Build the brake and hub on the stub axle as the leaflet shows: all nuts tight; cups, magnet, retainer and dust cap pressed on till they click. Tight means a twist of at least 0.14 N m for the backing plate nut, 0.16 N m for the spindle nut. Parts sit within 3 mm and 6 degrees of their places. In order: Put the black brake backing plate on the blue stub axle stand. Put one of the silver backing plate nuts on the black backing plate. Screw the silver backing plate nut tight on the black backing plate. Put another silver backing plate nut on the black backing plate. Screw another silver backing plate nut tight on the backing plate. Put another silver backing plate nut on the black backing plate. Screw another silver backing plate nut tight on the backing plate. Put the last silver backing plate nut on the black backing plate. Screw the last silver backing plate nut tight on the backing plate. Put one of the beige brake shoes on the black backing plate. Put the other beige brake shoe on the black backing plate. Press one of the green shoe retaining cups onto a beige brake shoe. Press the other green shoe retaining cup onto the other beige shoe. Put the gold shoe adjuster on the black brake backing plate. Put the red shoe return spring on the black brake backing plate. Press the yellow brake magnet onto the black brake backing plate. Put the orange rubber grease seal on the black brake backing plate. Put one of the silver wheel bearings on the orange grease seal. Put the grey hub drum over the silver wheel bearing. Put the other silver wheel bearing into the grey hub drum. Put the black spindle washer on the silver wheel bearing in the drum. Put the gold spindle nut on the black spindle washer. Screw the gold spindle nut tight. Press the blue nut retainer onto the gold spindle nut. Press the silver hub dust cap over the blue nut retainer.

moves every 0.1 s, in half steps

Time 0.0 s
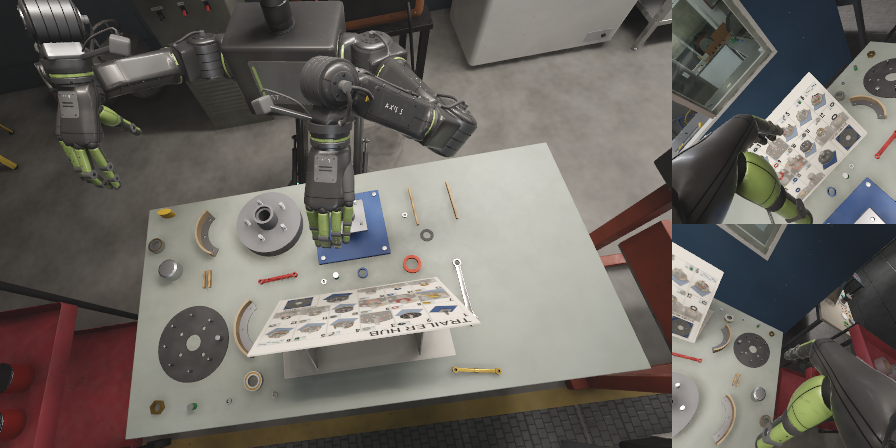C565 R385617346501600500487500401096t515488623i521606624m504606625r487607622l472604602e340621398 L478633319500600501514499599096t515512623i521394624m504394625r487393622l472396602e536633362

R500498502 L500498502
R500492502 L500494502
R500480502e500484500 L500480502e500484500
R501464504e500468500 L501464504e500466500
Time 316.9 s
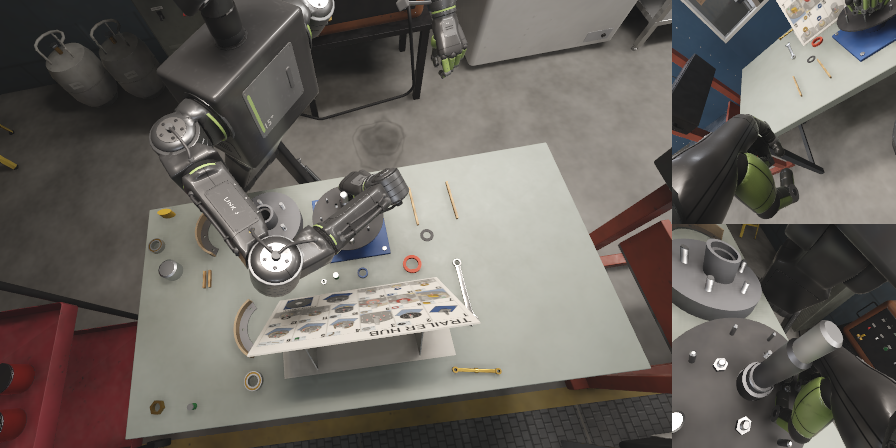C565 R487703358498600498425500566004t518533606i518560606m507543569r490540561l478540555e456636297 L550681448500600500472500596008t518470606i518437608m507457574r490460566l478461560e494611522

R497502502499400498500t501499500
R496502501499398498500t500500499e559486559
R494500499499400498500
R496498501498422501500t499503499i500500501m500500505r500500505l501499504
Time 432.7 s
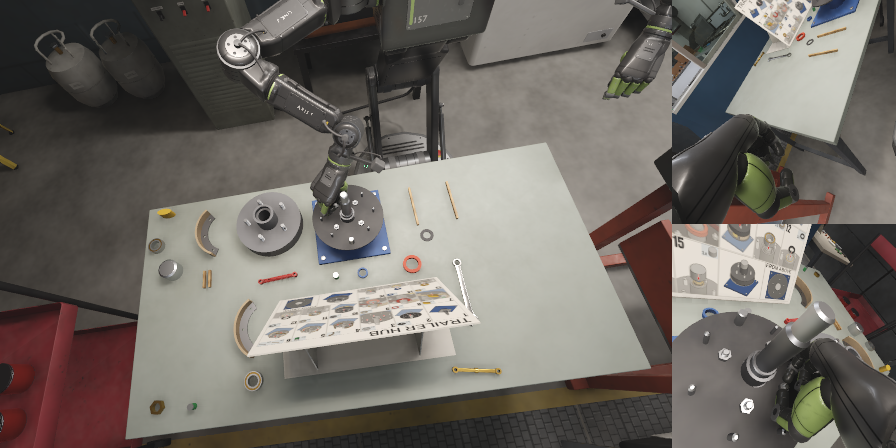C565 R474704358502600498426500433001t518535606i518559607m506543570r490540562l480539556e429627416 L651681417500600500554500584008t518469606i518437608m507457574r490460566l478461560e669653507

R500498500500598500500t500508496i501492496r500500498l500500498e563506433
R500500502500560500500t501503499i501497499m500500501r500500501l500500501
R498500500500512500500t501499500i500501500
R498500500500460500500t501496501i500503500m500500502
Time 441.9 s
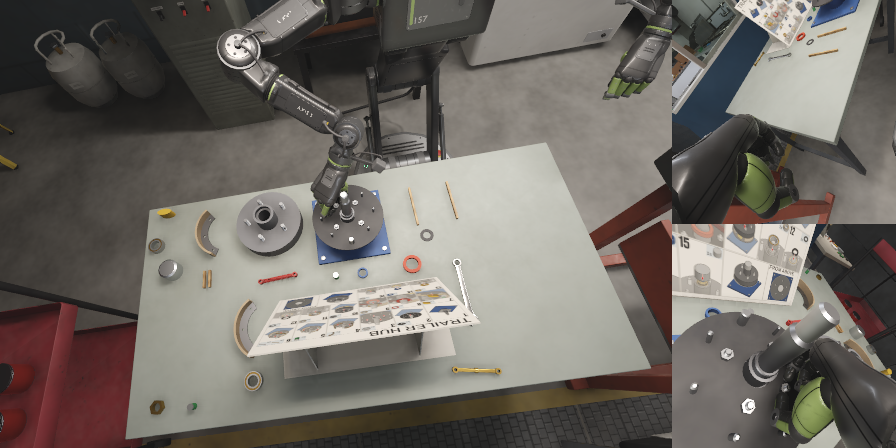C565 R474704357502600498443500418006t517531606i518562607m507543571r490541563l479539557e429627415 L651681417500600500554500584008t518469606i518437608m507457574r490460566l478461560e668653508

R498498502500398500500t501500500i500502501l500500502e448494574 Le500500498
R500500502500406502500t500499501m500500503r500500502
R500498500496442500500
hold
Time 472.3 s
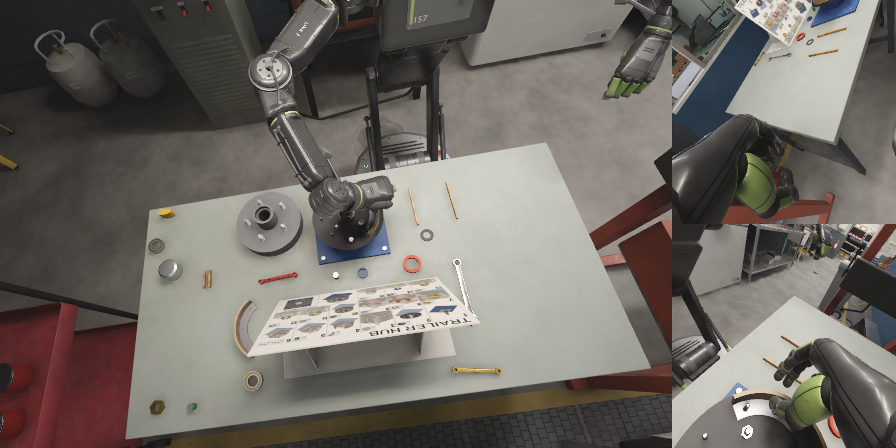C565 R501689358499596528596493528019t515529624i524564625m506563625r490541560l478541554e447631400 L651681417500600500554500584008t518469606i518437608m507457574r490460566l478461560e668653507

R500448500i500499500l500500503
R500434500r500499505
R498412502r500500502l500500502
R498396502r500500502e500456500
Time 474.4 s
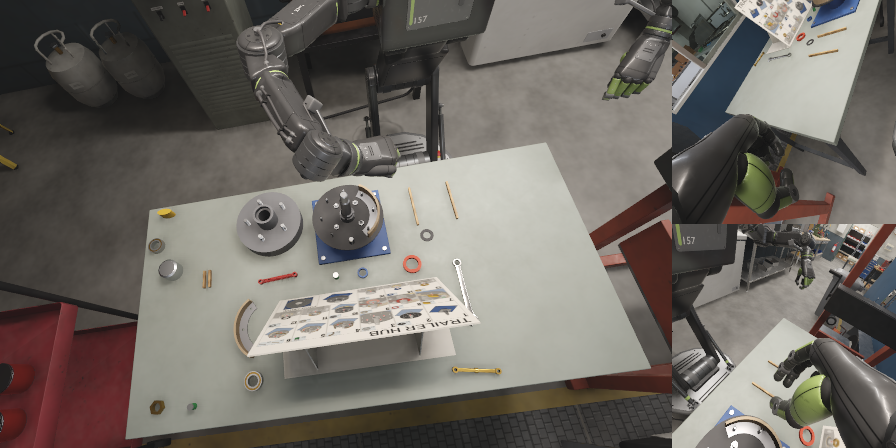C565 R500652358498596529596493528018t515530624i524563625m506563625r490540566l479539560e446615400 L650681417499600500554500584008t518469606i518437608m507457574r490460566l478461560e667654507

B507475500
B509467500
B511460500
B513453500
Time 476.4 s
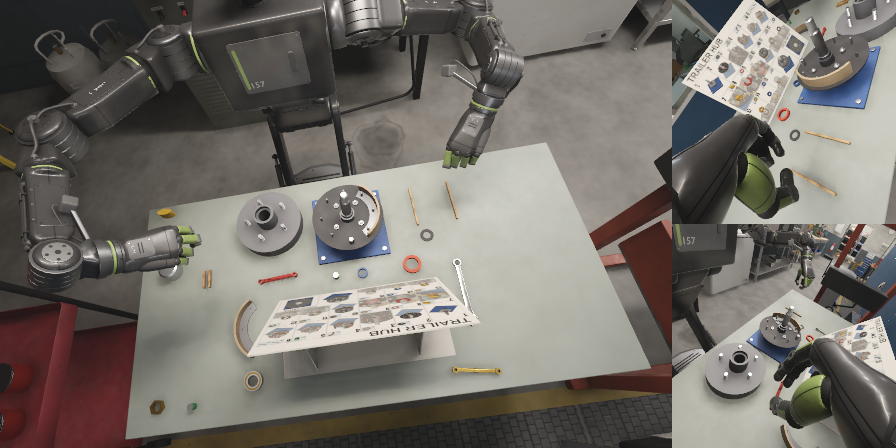C565 R398653316499596529596492528018t515530624i524563625m506563625r490540566l479539560e345615359 L548681374500600500554500584008t518469606i518437608m507457574r490460566l478461560e567654465

hold
hold
hold
hold
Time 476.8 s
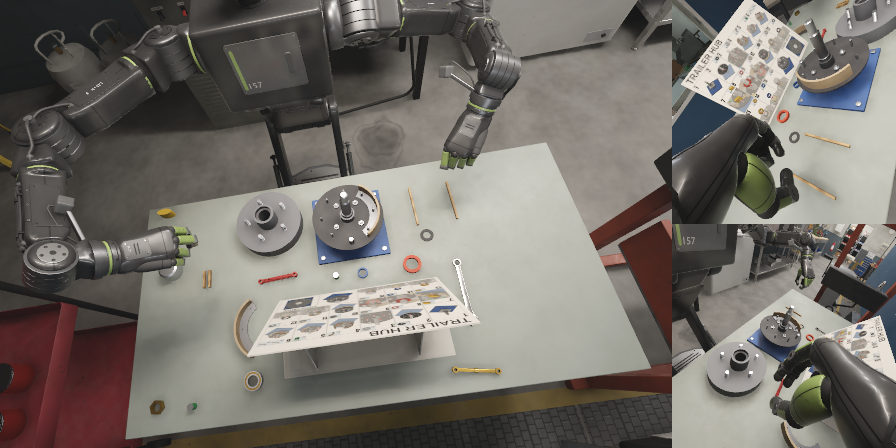C565 R398652316499596529596493528018t515530624i524563625m506563625r490540566l479539560e344615358 L548681374500600500554500584008t518469606i518437608m507457574r490460566l478461560e565654464

hold
hold
hold
hold
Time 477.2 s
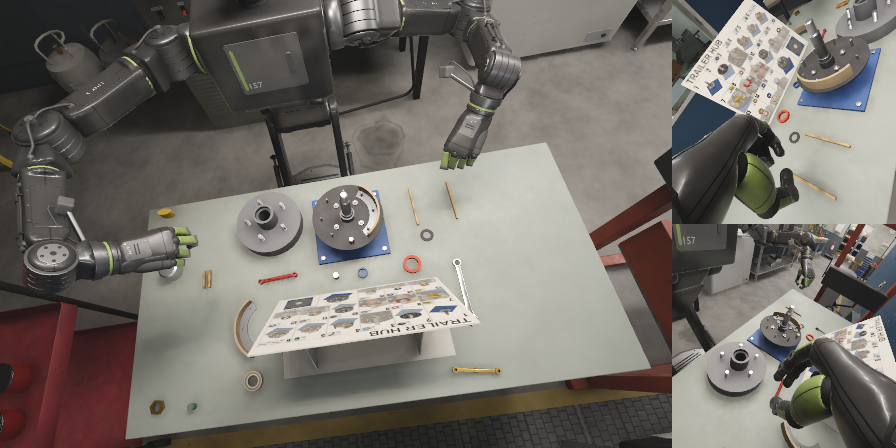C565 R398653315499596529596493528018t515530624i524563625m506563625r490540566l479539560e344615358 L548681374500600500554500584008t518469606i518437608m507457574r490460566l478461560e566654464

hold
R505510489498502500500
R512528471496506500500t500499500i500501500m500501500
R517560458492520499500
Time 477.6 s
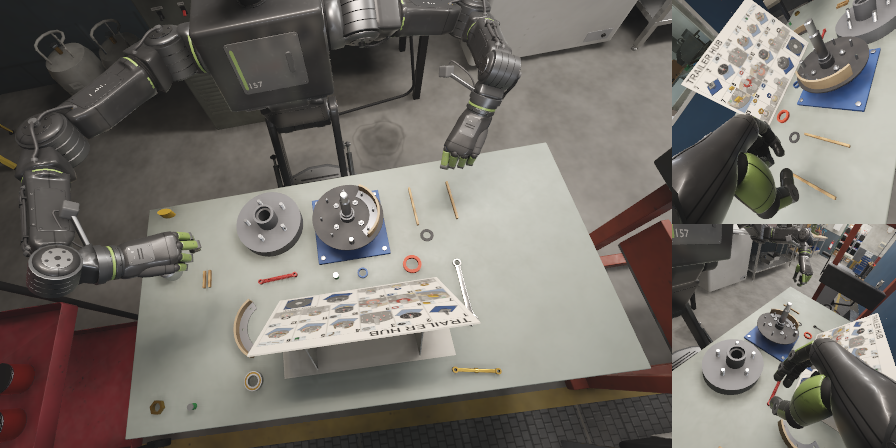C565 R399656312499596528596493526018t515530624i524563625m506563625r490540566l479539560e347616356 L548681374500600500554500584008t518469606i518437608m507457574r490460566l478461560e566654464

R520586452484536496500
R518600454480544498500e476534511
R518600456478544499500
R518602454478544499500
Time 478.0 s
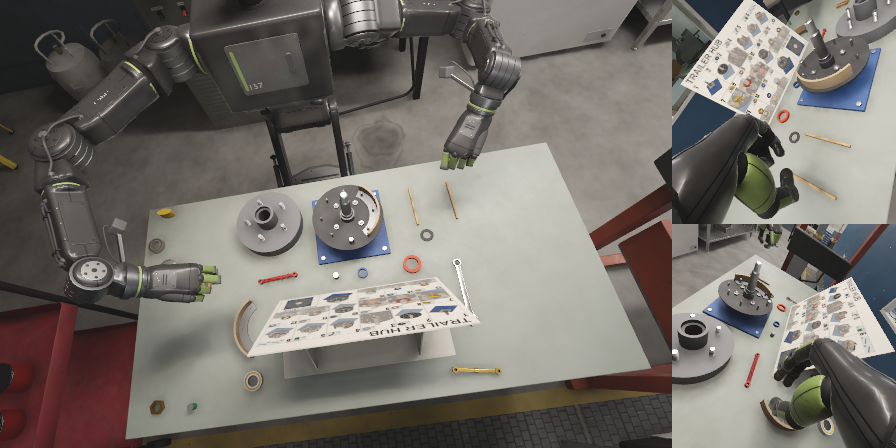C565 R404676301506599515600494498020t515529624i524564625m506564625r490540566l479539560e344624357 L548681374500600500554500584008t518469606i518437608m507457574r490460566l478461560e566654464

R522602454480544502500
R519598458482542502500e502530498
R519590464482536502500
R511572475488522503500
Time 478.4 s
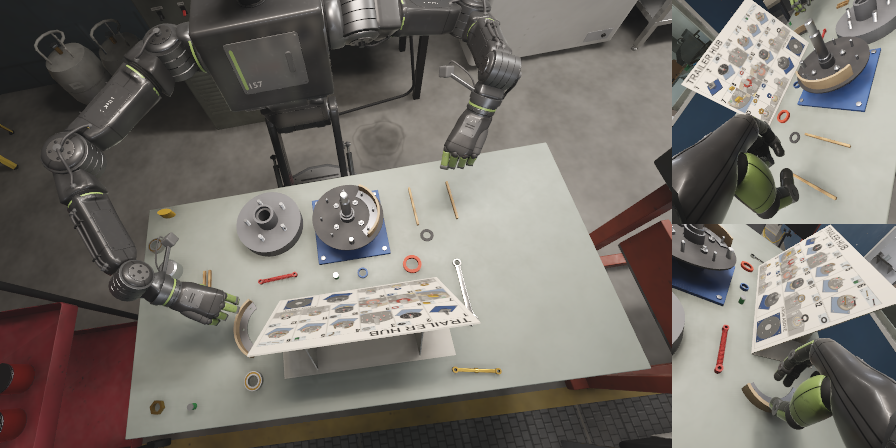C565 R409698291507600500595493470020t515529624i524564625m506564625r490540566l479539560e344631357 L548681374500600500554500584008t518469606i518437608m507457574r490460566l478461560e566653464

R505556489
R500528496
hold
R500498502
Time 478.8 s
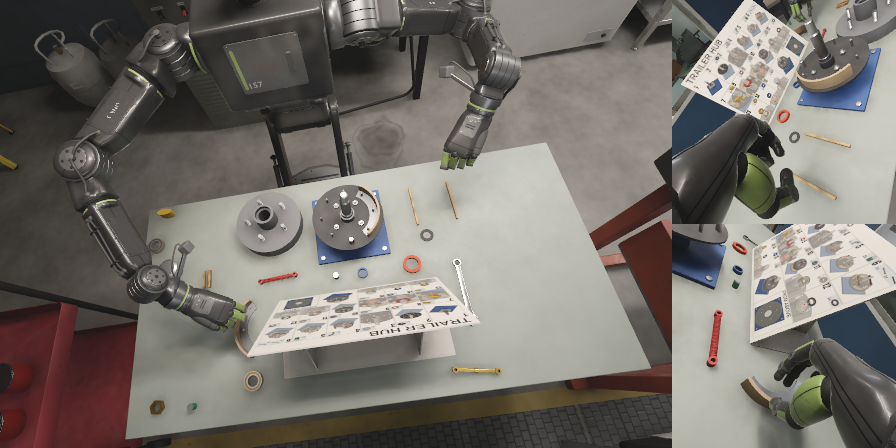C565 R410706289506600498594493466020t515529624i524564625m506564625r490540566l479539560e346636356 L548681374500600500554500584008t518469606i518437608m507457574r490460566l478461560e565653464

hold
hold
hold
R490518497500502500500
R483536494
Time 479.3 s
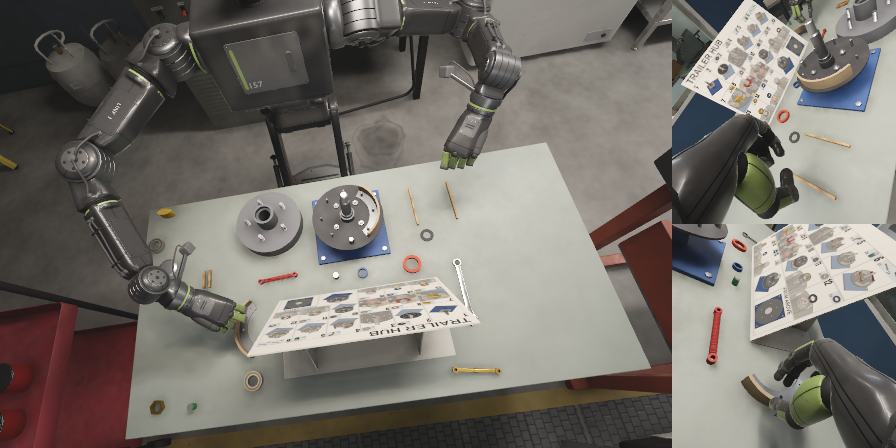C565 R409708289506600498594493466020t515529624i524564625m506564625r490540566l479539560e346637356 L548681374500600500554500584008t518469606i518437608m507457574r490460566l478461560e565653464

R486540496500502500500
R494530499
R498520502
R500508502
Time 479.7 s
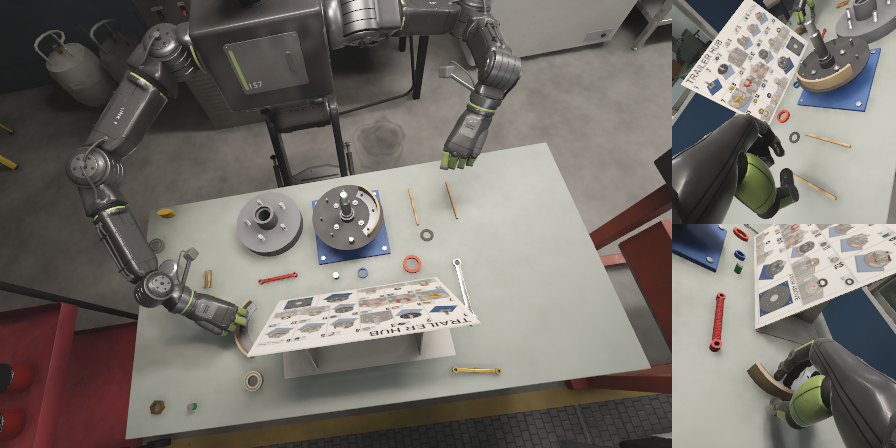C565 R408715288506600498594493465020t515529624i524564625m506564625r490540566l479539560e348641356 L548681374500600500554500584008t518469606i518437608m507457574r490460566l478461560e565653464

R500504502
R498504502
hold
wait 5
R498496502
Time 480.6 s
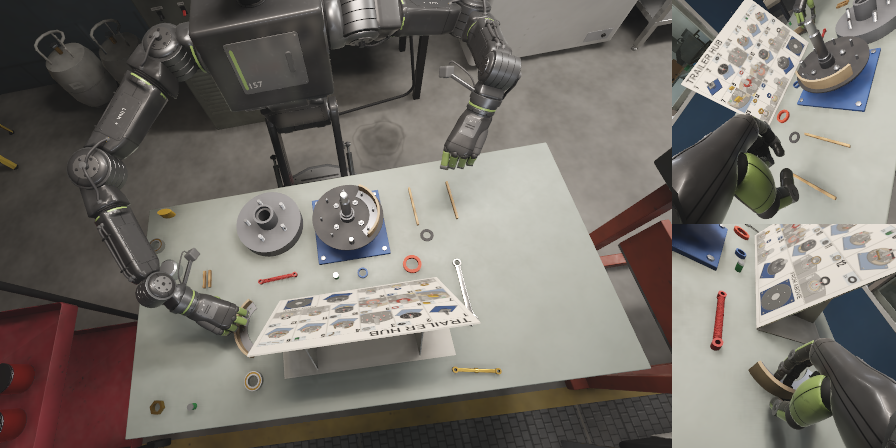C565 R408715288506600498594493465020t515529624i524564625m506564625r490540566l479539560e348642356 L548681374500600500554500584008t518469606i518437608m507457574r490460566l478461560e565653464

hold
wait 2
R500498502
R500500500500502500500t500505500i500495500m500495500
hold
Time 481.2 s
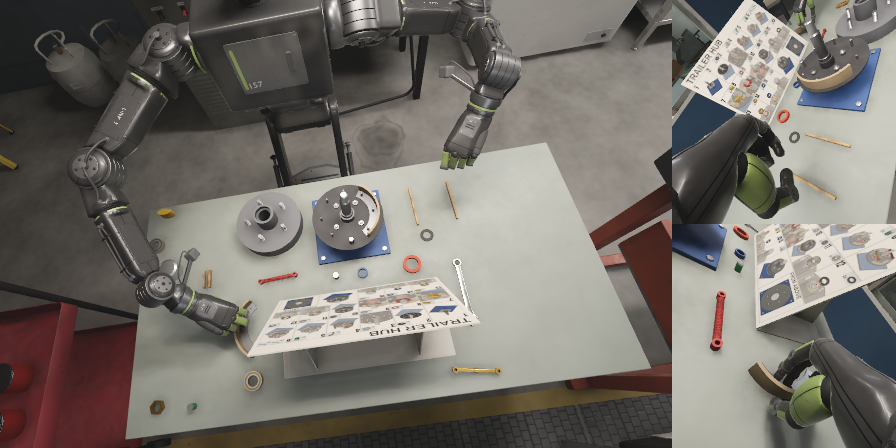C565 R408715288506600498593493465018t515530624i524563625m506563625r490540566l479539560e348642356 L548681374500600500554500584008t518469606i518437608m507457574r490460566l478461560e565653464

R500498502i500495500m500495500
Rt500504500i500495500m500495500
Ri500495500m500495500
Rt500504500i500494500m500497500
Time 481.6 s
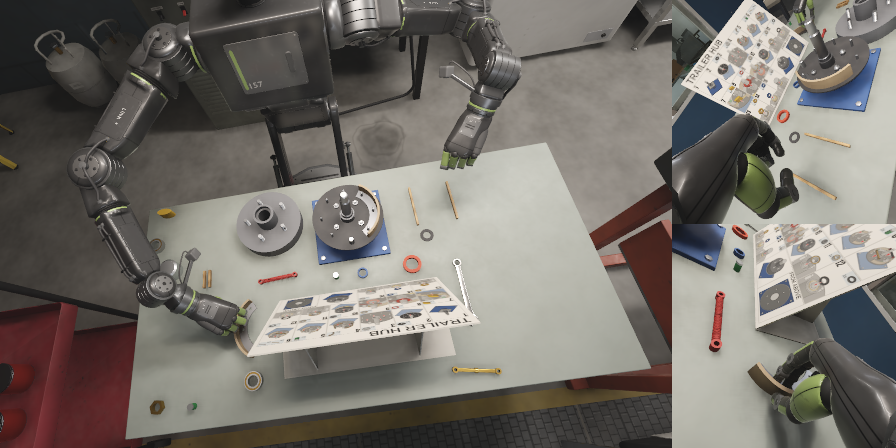C565 R408715288506600498593493464006t515536624i524556626m506557626r490540566l479539560e348642356 L548681374500600500554500584008t518469606i518437608m507457574r490460566l478461560e565653464

Rt500504500i500494499m500501499
Rt500501500i500496500m500499499
Rt502519492i497491496m499489495r500500498l500500499
Rt505537479i494481490m498480489r500500497l500500497
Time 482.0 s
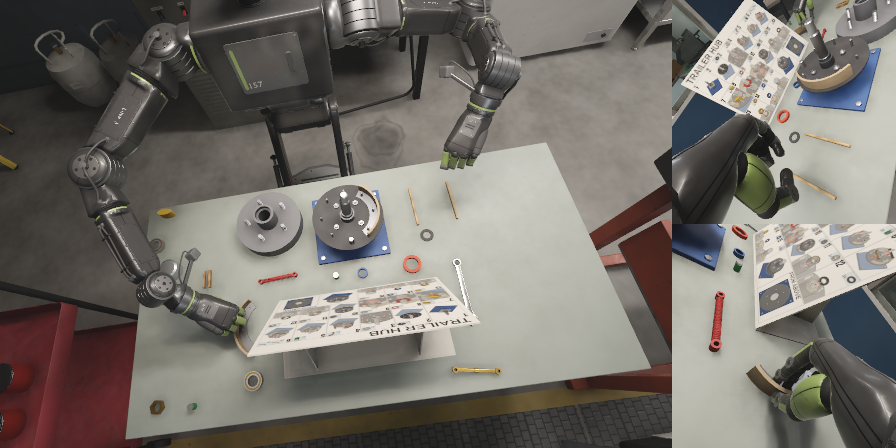C565 R408715288506600498593493464001t515537624i524553626m506555625r490540566l479539559e348642356 L548681374500600500554500584008t518469606i518437608m507457574r490460566l478461560e565653464

Rt509548467i493475485m498476485
Rt509546468r500500497l501500497
Rt509546468i492475486m497476485r500500497
R498492502i493474485r500500497l501501498
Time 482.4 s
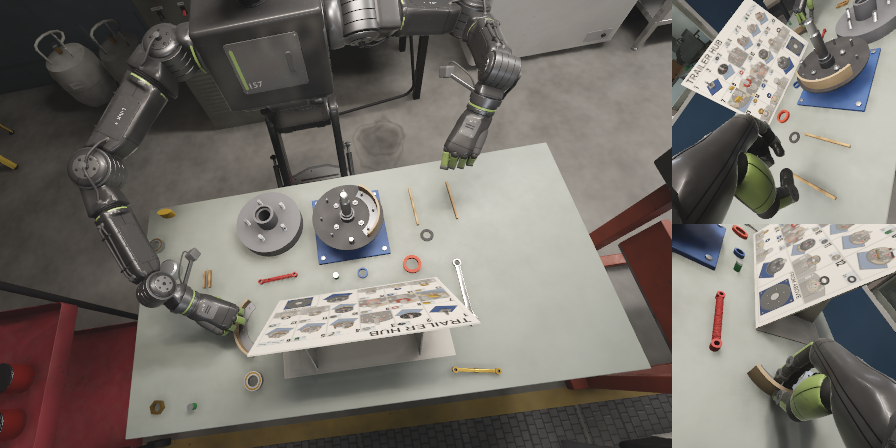C565 R408715288506600498593493464000t514540623i524553625m506554624r490540562l479539556e348642356 L548681374500600500554500584008t518469606i518437608m507457574r490460566l478461560e565653464

R498486502r500500497l500500498
R498480502e499484496
R500478502r500501497l500500498
R500474502
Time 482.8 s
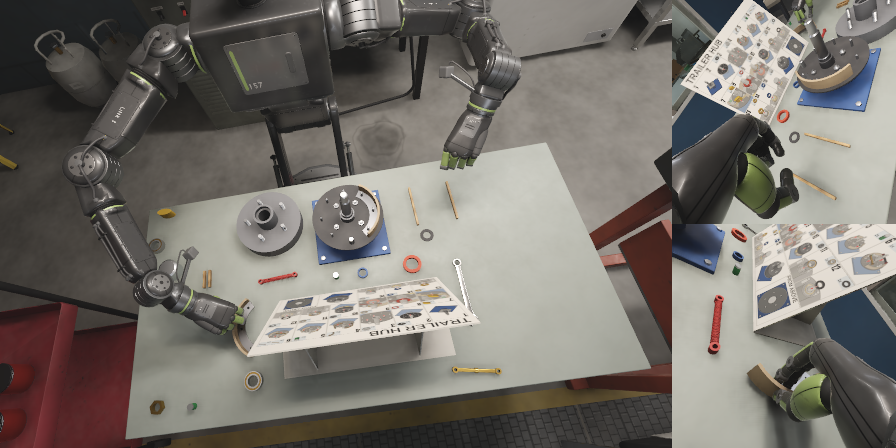C565 R408712288506600498593493464000t514540623i524553625m506554625r491540559l479539553e347639356 L548681374500600500554500584008t518469606i518437608m507457574r490460566l478461560e566654464

R498468502
R498456502m497475483r499501498l500501499
R500450502
R500466502
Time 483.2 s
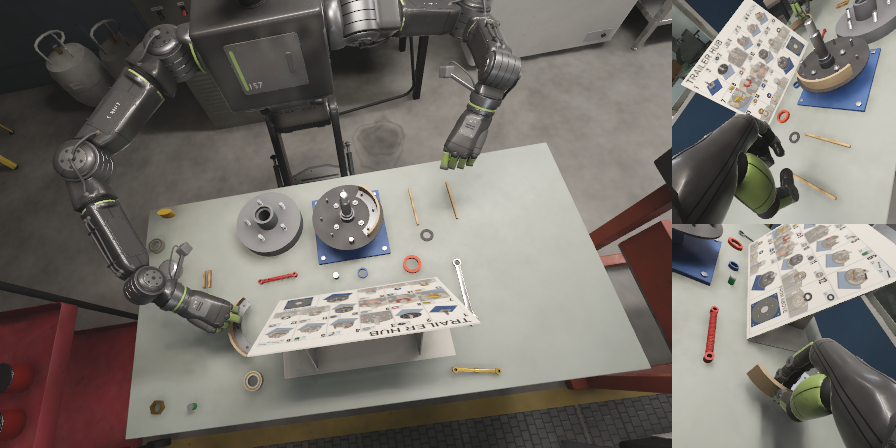C565 R408704288506600498593494464000t514540623i524553625m507554625r490542557l479540552e346635357 L548681374500600500554500584008t518469606i518437608m507457574r490460566l478461560e566654464

R498486502r500502499l500501499
hold
R498496502498500498500
hold
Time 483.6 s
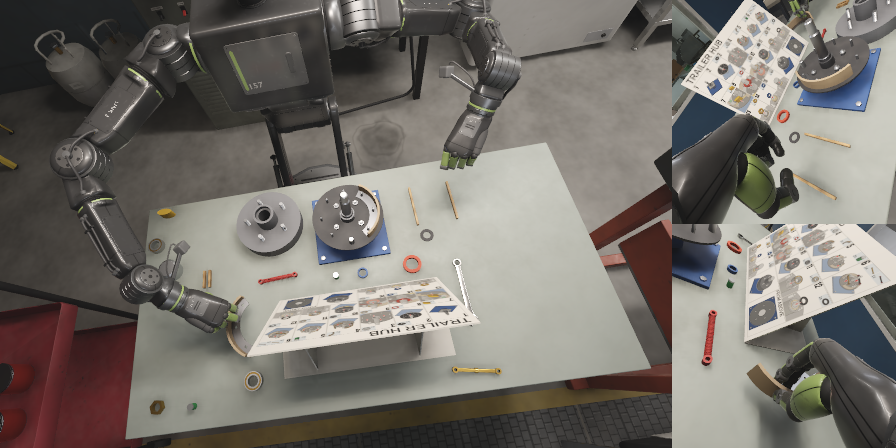C565 R408703288506600497593493464000t514540623i524553625m507554625r490543556l478541551e345634357 L548681374500600500554500584008t518469606i518437608m507457574r490460566l478461560e566654464

hold
hold
B499502501
B498504502
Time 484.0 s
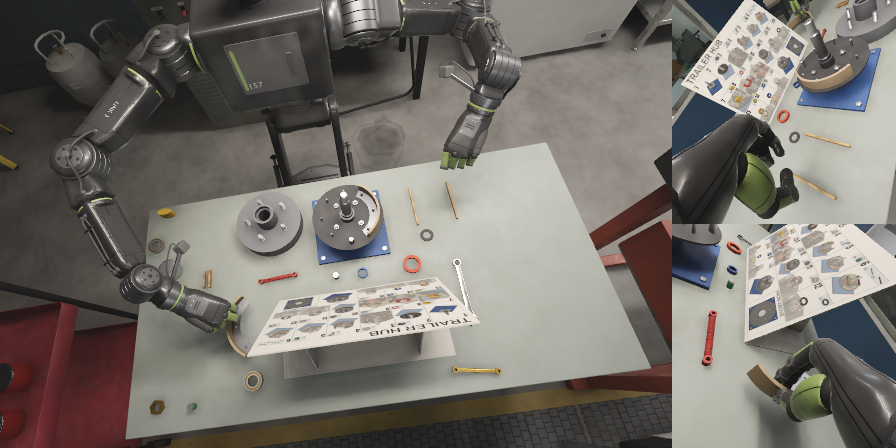C565 R408703288507600497593493464000t514540623i524553625m507554625r490543556l478541551e345635357 L548681374500600500554500584008t518469606i518437608m507457574r490460566l478461560e566654464

hold
hold
hold
hold
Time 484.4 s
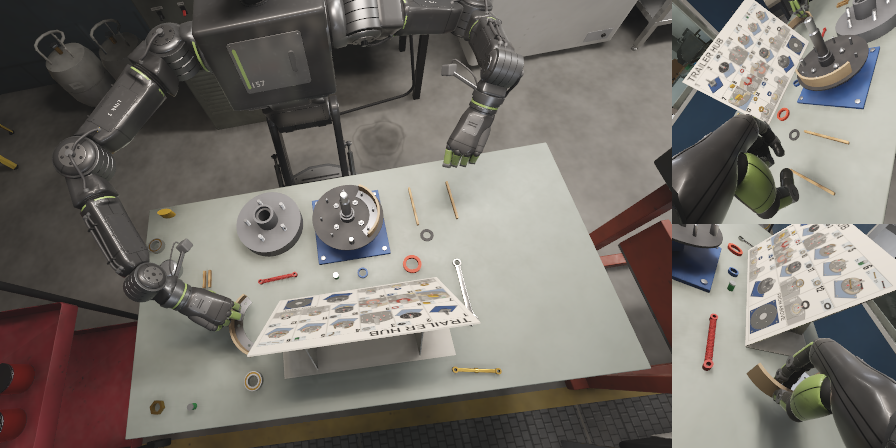C565 R410703289507600497593493465000t514540623i524553625m507554625r490543556l478541551e346635357 L549681375500600500554500584008t518469606i518437608m507457574r490460566l478461560e566654465

hold
hold
hold
R504472519
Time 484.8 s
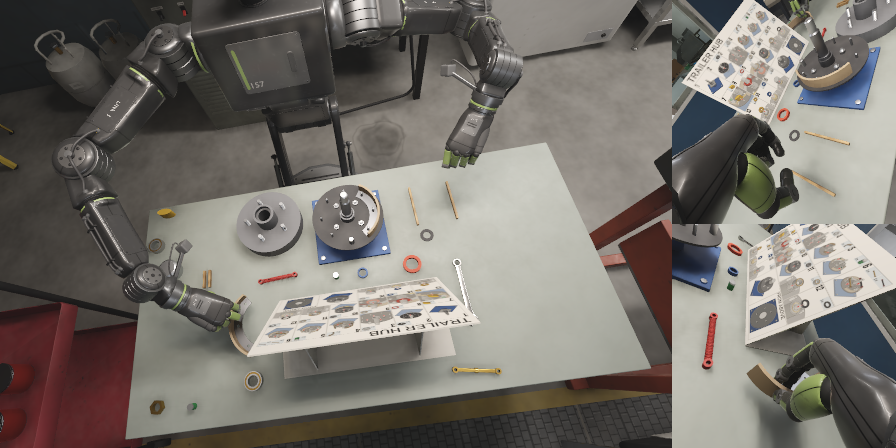C565 R410703288507600497593493465000t514540623i524553625m507554625r490543556l478541551e346635357 L549681375500600500554500584008t518469606i518437608m507457574r490460566l478461560e566654465

R509452537
R520448569498500498500
R528458598497500496500t509545469m497474482l500501500e451454538 Le500500498
R532468615
